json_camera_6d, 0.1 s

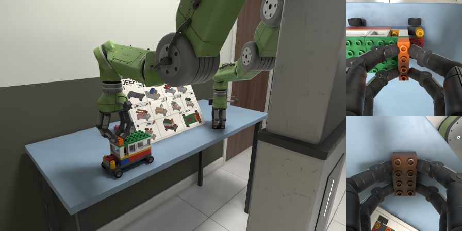R 229 45 1129, 1 95 31, -1 31 -95, 25, tips 18 -20 146, 18 21 146, -18 21 146, -18 -20 146. L -187 69 720, -2 95 32, -73 20 -65, 9, tips 18 11 145, 18 -14 145, -18 -13 146, -18 12 145. Base. Camera 413, 0 -95 -31
{"right": {"position": [0.229, 0.045, 1.129], "rotation": [1.000, 0.000, -0.016, -0.015, 0.312, -0.950], "gripper": 0.025, "thumb": [0.018, -0.020, 0.146], "index": [0.018, 0.021, 0.146], "middle": [-0.018, 0.021, 0.146], "ring": [-0.018, -0.020, 0.146]}, "left": {"position": [-0.187, 0.069, 0.720], "rotation": [0.682, 0.244, -0.689, -0.731, 0.202, -0.652], "gripper": 0.009, "thumb": [0.018, 0.011, 0.145], "index": [0.018, -0.014, 0.145], "middle": [-0.018, -0.013, 0.146], "ring": [-0.018, 0.012, 0.145]}, "base": [0.000, 0.000, 0.000]}

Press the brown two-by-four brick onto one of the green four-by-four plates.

{"right": {"position": [0.228, 0.042, 1.127], "rotation": [1.000, -0.002, -0.016, -0.015, 0.312, -0.950], "gripper": 0.010, "thumb": [0.018, 0.002, 0.136], "index": [0.018, -0.011, 0.131], "middle": [-0.018, -0.010, 0.132], "ring": [-0.018, 0.010, 0.132]}, "left": {"position": [-0.186, 0.076, 0.721], "rotation": [0.682, 0.236, -0.692, -0.731, 0.203, -0.652], "gripper": 0.000, "thumb": [0.018, -0.010, 0.134], "index": [0.018, 0.016, 0.129], "middle": [-0.018, 0.019, 0.128], "ring": [-0.018, -0.019, 0.128]}, "base": [0.000, 0.000, 0.000]}
